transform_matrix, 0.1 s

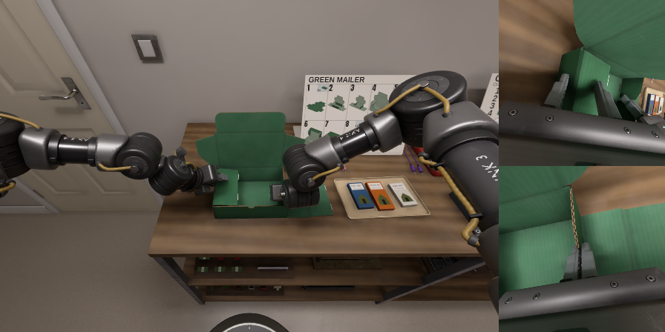R 536 -112 33, 57 4 -82, 6 -100 0, 2. L 545 102 81, 51 -40 -76, 3 -88 48, 44. Base. Head 0 49. Camera 127 1 627, 66 0 -75, 0 -100 0
right matrix: 0.817 0.057 0.573 0.536 0.045 -0.998 0.035 -0.112 0.574 -0.003 -0.819 0.033; gripper: 0.002
left matrix: 0.859 0.025 0.512 0.545 0.262 -0.880 -0.397 0.102 0.440 0.475 -0.762 0.081; gripper: 0.044
base: 0.000 0.000 0.000
head: 0.002 0.849

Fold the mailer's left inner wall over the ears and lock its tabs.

right matrix: 0.808 0.062 0.586 0.536 0.049 -0.998 0.038 -0.111 0.587 -0.002 -0.809 0.029; gripper: 0.000
left matrix: 0.863 0.028 0.505 0.547 0.169 -0.957 -0.234 0.100 0.477 0.287 -0.831 0.071; gripper: 0.043
